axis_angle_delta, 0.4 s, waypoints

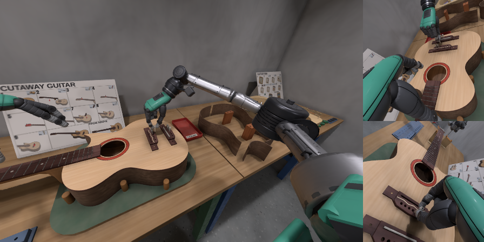R 549 -144 1017, 0 7 -100, 0 100 7, 0, tips 15 39 124, 16 57 125, 7 45 63, -10 43 56, -22 41 51. L 483 155 1102, -6 -27 -96, -53 82 -20, 96, tips 15 12 123, 21 -106 124, 4 -106 125, -13 -107 122, -28 -104 102. Base. Camera 144 -41 1305, 74 -41 -53, -45 -89 6

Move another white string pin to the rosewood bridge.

right position: -1.0 -5.3 -0.2; rotation: 0.13 0.99 0.10 0.1; thumb: 0.1 0.8 -0.3; index: 0.1 -0.8 -0.3; middle: 0.0 0.0 0.0; ring: 0.0 0.0 0.0; little: 0.1 -0.1 0.1
left position: 0.0 0.0 0.0; rotation: 0.10 0.29 0.95 0.5
base: 0.0 0.0 0.0
